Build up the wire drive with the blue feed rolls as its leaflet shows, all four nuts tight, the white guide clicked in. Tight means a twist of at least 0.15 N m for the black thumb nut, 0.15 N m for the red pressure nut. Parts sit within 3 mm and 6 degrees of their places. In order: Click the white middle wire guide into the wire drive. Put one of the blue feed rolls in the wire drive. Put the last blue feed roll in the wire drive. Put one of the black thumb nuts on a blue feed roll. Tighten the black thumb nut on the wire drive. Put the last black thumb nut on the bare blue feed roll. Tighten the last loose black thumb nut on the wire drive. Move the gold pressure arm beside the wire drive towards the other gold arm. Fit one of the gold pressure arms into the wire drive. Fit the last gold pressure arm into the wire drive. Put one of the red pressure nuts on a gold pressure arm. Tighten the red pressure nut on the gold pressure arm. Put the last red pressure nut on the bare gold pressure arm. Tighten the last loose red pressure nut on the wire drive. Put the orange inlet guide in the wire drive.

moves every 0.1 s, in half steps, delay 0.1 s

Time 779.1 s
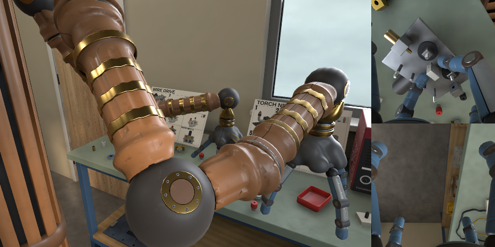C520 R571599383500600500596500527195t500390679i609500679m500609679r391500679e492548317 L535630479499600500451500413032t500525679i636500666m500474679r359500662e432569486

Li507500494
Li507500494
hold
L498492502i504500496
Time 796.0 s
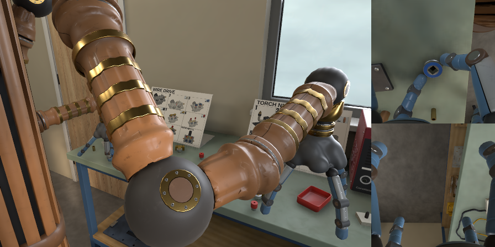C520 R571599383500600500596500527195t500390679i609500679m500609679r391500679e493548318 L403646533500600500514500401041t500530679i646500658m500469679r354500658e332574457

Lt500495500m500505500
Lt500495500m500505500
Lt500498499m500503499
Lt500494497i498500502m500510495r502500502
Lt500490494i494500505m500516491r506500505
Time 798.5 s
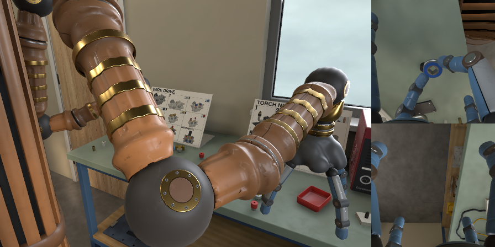C520 R571599383500600500596500527195t500390679i609500679m500609679r391500679e492548318 L454624509502600500491500400031t500525678i622500675m500474678r384500676e357584474

L611480448498514498500
L611480449498514498500
L612480452499514496500
L613478450498514498500
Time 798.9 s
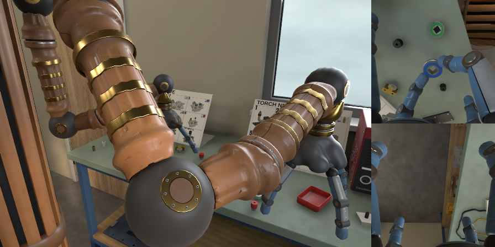C520 R571599383500600500596500527195t500390679i609500679m500609679r391500679e492548317 L480620498503600500480501402031t500525678i622500675m500474678r384500676e378585482

L613478448498514498500
L613480450500516498500
L611482449500516500500
L611482449498514500500
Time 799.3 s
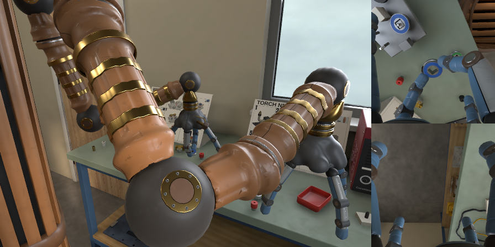C520 R571599383500600500596500527195t500390679i609500679m500609679r391500679e492548317 L506616486502600501469501405031t500525678i622500675m500474678r384500676e402581488

L611486449498514500500
L608496451498514500500
L600510453498512500500
L577522463498510498500
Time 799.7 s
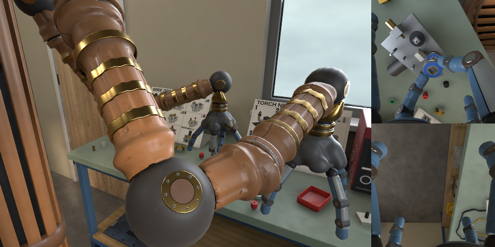C520 R571599383500600500596500527195t500390679i609500679m500609679r391500679e492548317 L527615477500600501461501408031t500525678i622500675m500475678r384500676e428571490

L541530480
L514528493497502495500i498500500m499517492r501500501
L500514498
Li498500501
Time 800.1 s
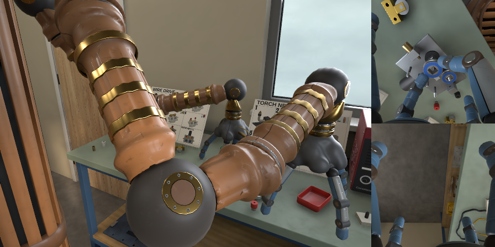C520 R571599383500600500596500527195t500390679i609500679m500609679r391500679e492548317 L539621471499600501456500410031t500525678i621500675m500474678r384500676e437565488

L498500502i496500502
hold
L498500502
L498504502
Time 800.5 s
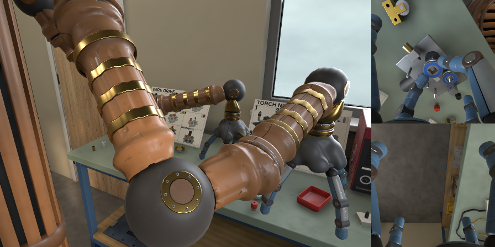C520 R571599383500600500596500527195t500390679i609500679m500609679r391500679e492548317 L539621471500600500456500410031t500525678i616500677m500474678r385500677e437565488

L496508501
L496510499
L498510500
L500510500
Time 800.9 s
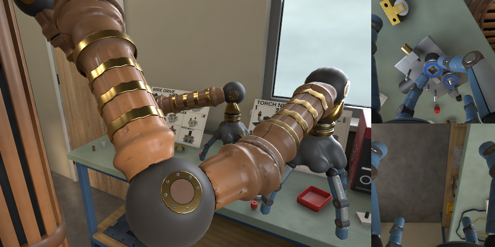C520 R571599383500600500596500527195t500390679i609500679m500609679r391500679e492548317 L539624471500600500456500410031t500525678i616500677m500474678r385500677e436566488

L498508502500500500500
L498508502
L498508502
L498508500
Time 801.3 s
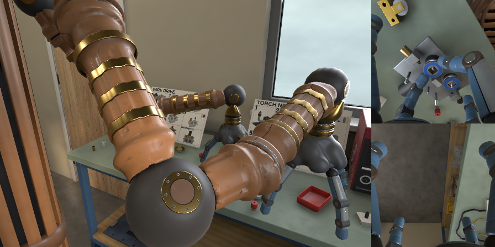C520 R571599383500600500596500527195t500390679i609500679m500609679r391500679e492548317 L540626471500600500456500410031t500525678i616500677m500474678r385500677e437565488

L496510499
L498510502
L498508502
L498508502
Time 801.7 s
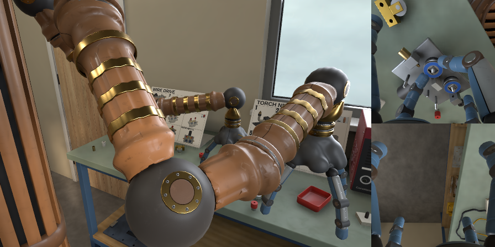C520 R571599383500600500596500527195t500390679i609500679m500609679r391500679e492548317 L540628471500600500456500410031t500525678i616500677m500475678r385500677e437566488

L498510502
L498498502
hold
hold
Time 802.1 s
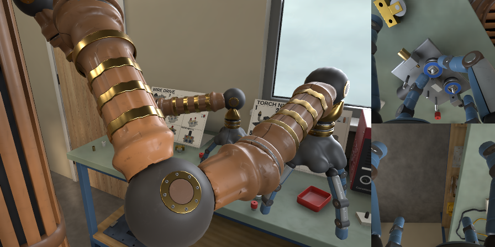C520 R571599383500600500596500527195t500390679i609500679m500609679r391500679e492548317 L540629471500600500456500410031t500525678i616500677m499475678r385500677e437565488

Lm501516492
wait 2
Rt500502500i499500500m500499500r501500500 Lt500489495m501514493
Rt500507500i493500500m500493500r507500500 Lt500495498m500506497
Rt500512500i488500500m500488500r512500500 L498500502t500501500m500499500
Rt500511500i489500500m500489500r511500500
Rt500508500i489500500m500489500r511500500 Lt500501500m500498500
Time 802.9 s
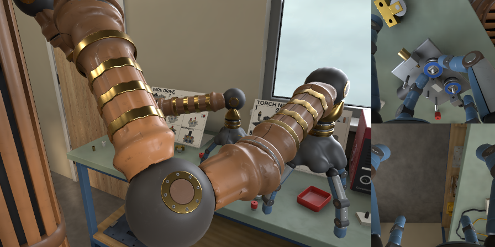C520 R571599383500600500596500527184t500398679i602500679m500602679r398500679e492548317 L540629471500600500456500410033t500526679i616500677m500474679r385500677e436566488

Rt500505500i489500500m500489500r511500500 Lt500502500m500498500
Rt500504500i489500500m500489500r511500500 Lt500504499i502500499m500495500r498500499
Rt500506500i489500500m500489500r511500500 Lt500509499i516500492m500492500r484500492
Rt500507500i489500500m500489500r511500500 Lt500507500i517500491r480500489
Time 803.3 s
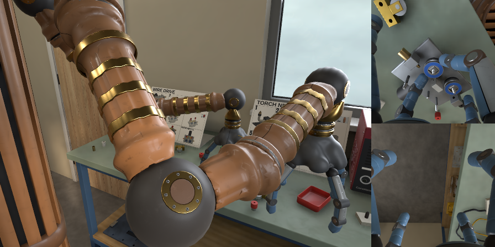C520 R571599383500600500596500527161t500407679i588500679m500588679r412500679e492548317 L540629471500600500456500410039t500530679i616500677m500471679r385500677e436566488

Rt500508500i489500500m500489500r511500500 Li516500490m500495500r478500486
Rt500509500i489500500m500489500r511500500 Li510500493r486500490
Rt500509500i489500500m500489500r511500500 Li510500492r489500491
Rt500509500i488500500m500488500r512500500 Li510500492
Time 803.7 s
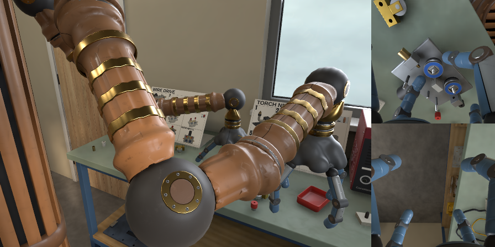C520 R571599383500600500596500527141t500415679i576500679m500576679r424500679e492548317 L540629471500600500456500410052t500536679i634500667m500465679r363500665e436566488

Rt500509500i488500500m500488500r512500500 Li505500496r496500496
Rt500509500i488500500m500488500r512500500 Li505500496
Rt500511500i488500500m500488500r512500500 Li504500497
Rt500512500i487500500m500487500r513500500
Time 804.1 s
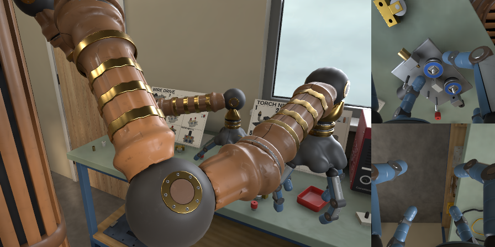C520 R571599383500600500596500527112t500429679i561500679m500561679r439500679e492548317 L540629471500600500456500410053t500537679i644500660m500464679r355500658e436566488

Rt500512500i487500500m500487500r513500500
Rt500513500i487500500m500487500r513500500
Rt500513499i487500499m500487499r513500499
Rt500513499i487500499m500487499r513500499
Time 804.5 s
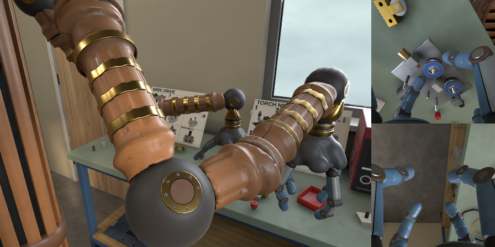C520 R571599383500600500596500527082t500444679i546500679m500546679r454500679e492548317 L540629471500600500456500410053t500537679i646500658m500464679r355500658e436566488

Rt500513500i487500500m500487500r513500500
Rt500512500i495500500m500495500r505500500
Rt500512500i495500500m500495500r505500500
Rt500506500i497500499m500497499r503500499
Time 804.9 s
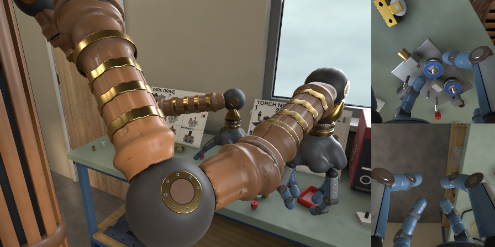C520 R571599383500600500596500527051t500461679i532500679m500532679r468500679e492548317 L540629471500600500456500410053t500537679i646500658m500464679r355500657e436566488

Rt500506496i485500494m500485494r515500494
Rt500503500i498500500m500498500r502500500
Rt500504499i496500498m500496498r504500498
Rt500511496i488500493m500488493r512500493
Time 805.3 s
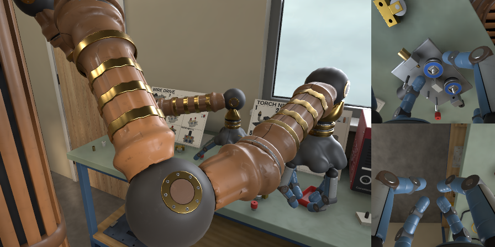C520 R571599383500600500596500527035t500469677i523500676m500523676r477500676e492548317 L540629471500600500456500410053t500537679i646500658m500464679r355500657e436566488

Rt500500501i504500502m500504502r496500502
Rt500500501i500500501m500500501r500500501
Rt500505498i492500497m500492497r508500497
Rt500499501i506500502m500506502r494500502
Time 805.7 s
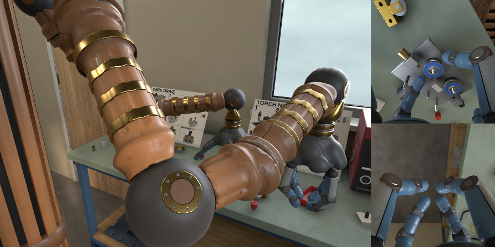C520 R571599383500600500596500527030t500473677i523500676m500523676r477500676e492548317 L540629471500600500456500410053t500537679i646500658m500464679r355500657e436566488

Rt500497502
Ri511500505m500511505r489500505 L498498500
hold
L498496500
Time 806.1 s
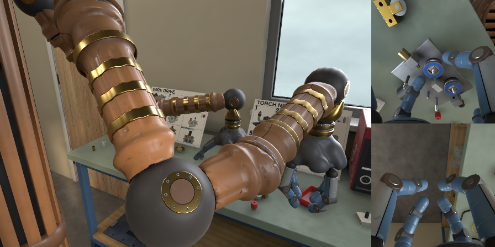C520 R571599383500600500596500527035t500472678i527500678m500527678r473500678e492548317 L540629471500600500456500410053t500537679i646500658m500464679r355500657e436566488

L498482500
L496462501t500498500m500501500
L477450522t500497499i499500501m500504499r500500501
L457446548502500500500t500499500i501500500m501500500r499500500
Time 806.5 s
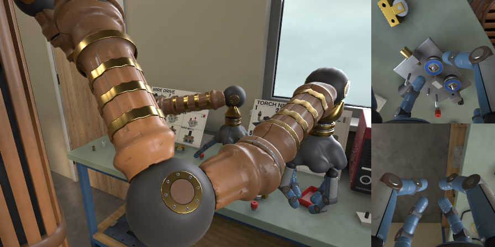C520 R571599383500600500596500527037t500472679i528500679m500528679r472500679e492548317 L540627471500600500456500410053t500537679i646500658m500464679r355500658e437565488

L436456572m500500501
L422468588m500499501
L415482595
L415490595
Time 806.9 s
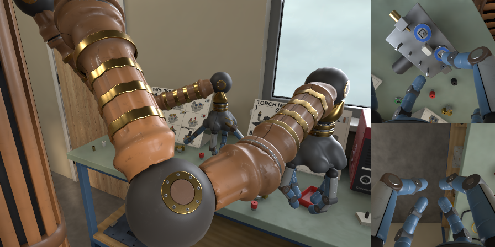C520 R571599383500600500596500527037t500472679i528500679m500528679r472500679e492549317 L528616485501600500456501410051t500535679i646500658m500465679r354500658e426572492

L417494595502500502500
L421494596
L442496572e464512517
L465498540e481504521
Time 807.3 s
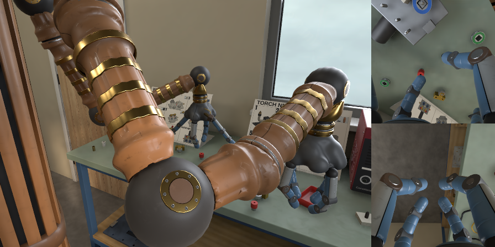C520 R571599383500600500596500527037t500472679i528500679m500528679r472500679e492548317 L510614506502600500456501410051t500535679i645500658m500465679r355500658e411578495

L481498525e490498529
L484500519e490496537
L481498521e488498538
L479498520500500500500e487498534
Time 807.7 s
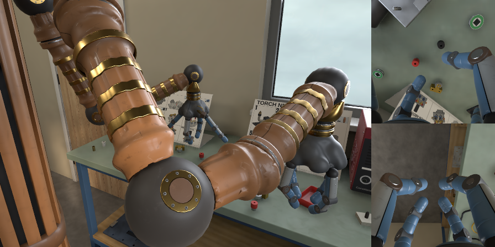C520 R571599383500600500596500527037t500472679i528500679m500528679r472500679e492548317 L505614513501600501456501410051t500535679i645500658m500465679r355500658e407578501

L481496521e488498528
L482498519e488498526
L482498519e489498524
L479498520e487498524
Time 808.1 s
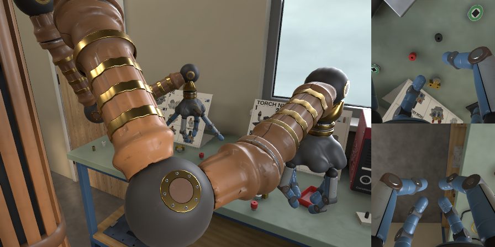C520 R571599383500600500596500527037t500472679i528500679m500528679r472500679e492548317 L501613517501600501456501410051t500535679i645500658m500465679r355500658e403579507

L472498529e479498530
L464498537e473498533
L461498541e469498532
L461498539500500500500e469496530
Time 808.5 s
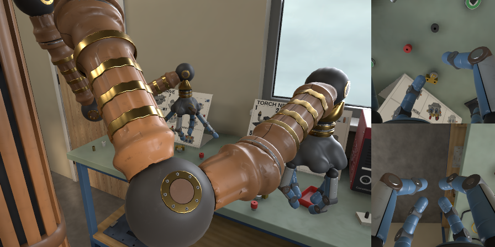C520 R571599383500600500596500527037t500472679i528500679m500528679r472500679e492549317 L496613523501600501456502410051t500535679i645500658m500465679r355500658e397579512

L456498546e466498526
L447498560e461500522
L441500569e457500520
L436500572e457498520
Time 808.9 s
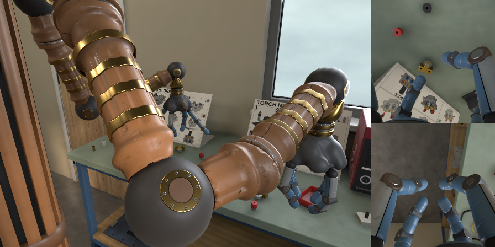C520 R571599383500600500596500527037t500472679i528500679m500528679r472500679e492548317 L486613534502600501456502410051t500535679i645500658m500465679r355500658e388579516

L435496574e457498522
L433496576e457496522
L426496581e456496517
L419496583502498500500e454498513
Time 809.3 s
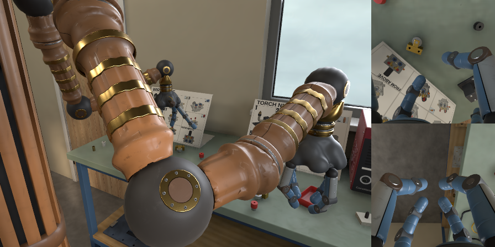C520 R571599383500600500596500527037t500472679i528500679m500528679r472500679e492548317 L472613550502600501456502410051t500535679i645500658m500465679r355500658e378579519

L419496587e453494519
L418498591e453486531
L417500595500500502500e454484535
L417500595e458484534
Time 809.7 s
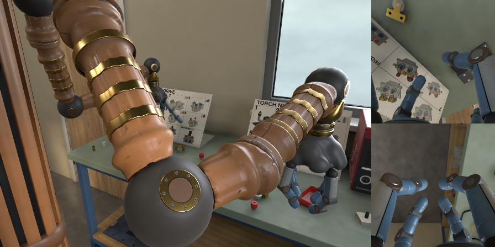C520 R571598383500600500596500527037t500472679i528500679m500528679r472500679e492548317 L455612570502600502456503410051t500535679i645500658m500465679r355500658e367578522

L417496595e460480535
L415492595500500502500e462478537
L415492593e463476541
L418492589e463474541
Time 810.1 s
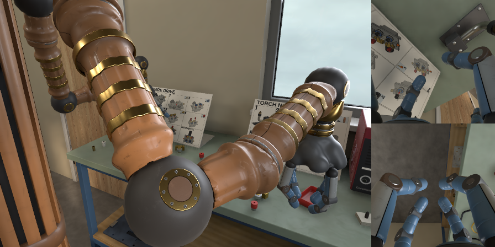C520 R571599383500600500596500527037t500472679i528500679m500528679r472500679e492548317 L436612591501600501456502410051t500535679i645500658m500465679r355500658e358574529

L422488582500498502500e465472540
L431486567e470472537
L451488549500500500500e480478528
L469492532500500500500
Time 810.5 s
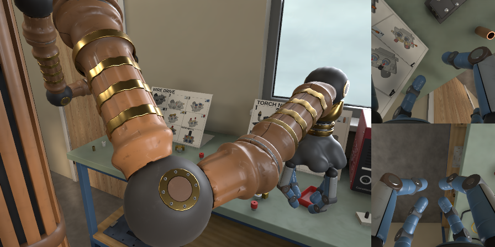C520 R571598383500600500596500527037t500472679i528500679m500528679r472500679e492548317 L420609608500600500456500410051t500535679i645500658m500465679r355500658e349568537

L487496514
hold
hold
hold
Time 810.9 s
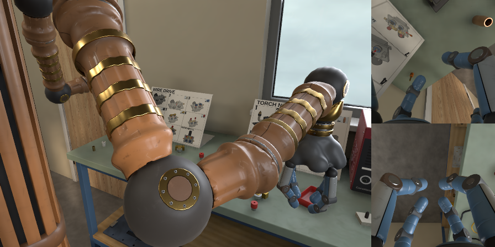C520 R571598383500600500596500527037t500472679i528500679m500528679r472500679e492548317 L416609613501600500456500410051t500535679i645500658m500465679r355500658e348566539

hold
hold
hold
R498498498
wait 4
R496500501
R493502503
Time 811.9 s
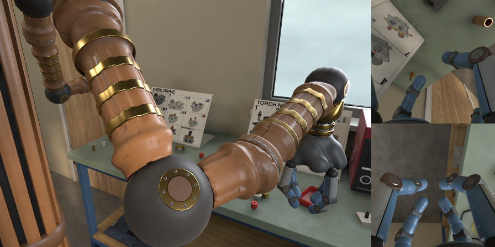C520 R571598383500600500596500527037t500472679i528500679m500528679r472500679e492548317 L416609613500600500456500410051t500535679i645500658m500465679r355500658e348567539

R493504505502498498500
R491504504502496498500
R489504506502496498500
R486506509505496497500
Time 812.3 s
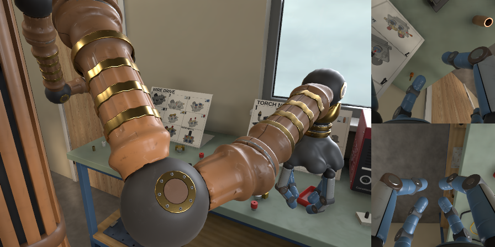C520 R570599384500600501596499529037t500472679i528500679m500528679r472500679e491549317 L416609613500600500456500410051t500535679i645500658m500465679r355500658e348567539

R483508513505496497500
R481508514505494497500
R478508518507494497500e478518508
R477508522509494498500e475520511
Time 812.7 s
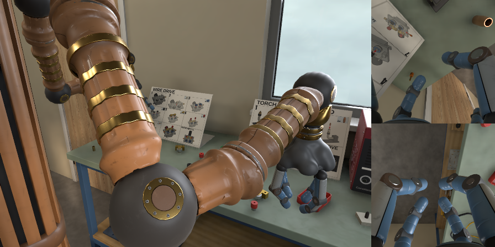C520 R567601387503600504595496532037t500472679i528500679m500528679r472500679e487551317 L416609613500600500456500410051t500535679i645500658m500465679r355500658e348567539

R477508524509492496500e476518509
R474508525507492495500e474518509
R473508529509492494500e471520510
R473506533511490494500e469522512
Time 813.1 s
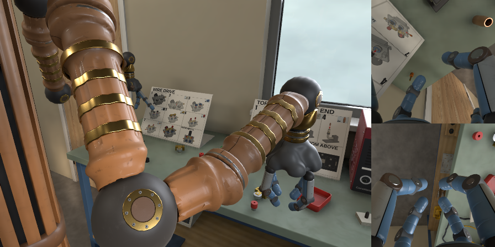C520 R562603393505599510593492537037t500472679i528500679m500528679r472500679e480556319 L416609613500600500456500410051t500535679i645500658m500465679r355500658e348566539

R470504537511490494500e468524516
R469504541511490494500e466522517
R468502544512488492500e465524519
R468502546514488493500e463526521
